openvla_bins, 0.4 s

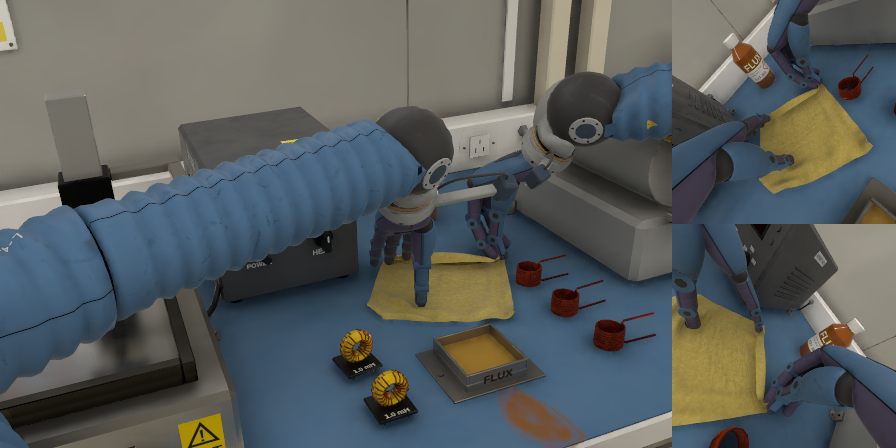R 222 34 936, 5 90 43, -71 -27 65, 0, tips 12 35 143, 24 41 142, 6 45 143, -11 42 138. L 104 100 823, 14 95 28, 13 26 -96, 84, tips 21 -67 139, 27 -160 111, 4 -172 117, -18 -163 113. Camera 463, -5 -90 -43

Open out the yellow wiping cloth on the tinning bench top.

128 128 128 128 128 128 1 128 128 128 128 128 128 128 128 128 128 128 128 128 128 128 128 128 128 175 128 124 127 128 128 128 128 128 128 128 128 128
